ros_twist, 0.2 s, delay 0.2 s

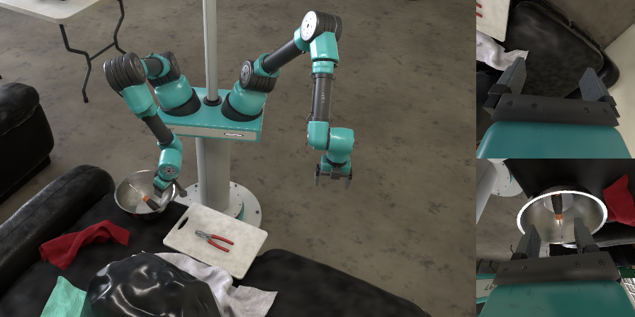R 440 -131 705, -14 -27 -95, 90 -43 -1, 59. L 527 517 927, 0 0 -100, 0 100 0, 94. Camera 1647 305 2057, -72 -8 -69, -12 99 1

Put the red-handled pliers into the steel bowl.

right_twist: {linear: {x: 0.099, y: 0.225, z: -0.025}, angular: {x: 0.34, y: -0.13, z: 0.11}}
right_gripper: {position: 0.069}
left_twist: {linear: {x: 0.000, y: 0.000, z: 0.000}, angular: {x: 0.00, y: 0.00, z: 0.00}}
left_gripper: {position: 0.094}
